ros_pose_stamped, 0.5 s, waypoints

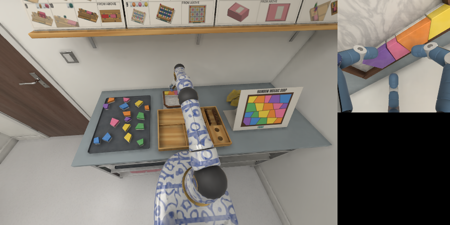R 774 25 70, 25 -2 -97, 89 41 23, 58, tips 0 -36 137, 35 19 139, -31 18 137. Base. Camera 14 146 744, 61 -4 -79, -6 -100 0
pose: {position: {x: 0.7740, y: 0.0254, z: 0.0705}, orientation: {x: 0.541, y: 0.831, z: 0.063, w: 0.112}}
gripper: {position: 0.0583}
thumb: {thumb_x: 0.0000, thumb_y: -0.0360, thumb_z: 0.1374}
index: {index_x: 0.0346, index_y: 0.0194, index_z: 0.1388}
middle: {middle_x: -0.0310, middle_y: 0.0178, middle_z: 0.1371}
base: {forward: 0.0000, left: 0.0000, turn_left: 0.000}

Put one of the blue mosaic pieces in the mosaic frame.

pose: {position: {x: 0.6739, y: 0.2042, z: 0.0667}, orientation: {x: 0.675, y: 0.738, z: 0.001, w: 0.000}}
gripper: {position: 0.0560}
thumb: {thumb_x: 0.0000, thumb_y: -0.0365, thumb_z: 0.1379}
index: {index_x: 0.0316, index_y: 0.0179, index_z: 0.1377}
middle: {middle_x: -0.0308, middle_y: 0.0176, middle_z: 0.1371}
base: {forward: 0.0000, left: -0.0003, turn_left: 0.000}
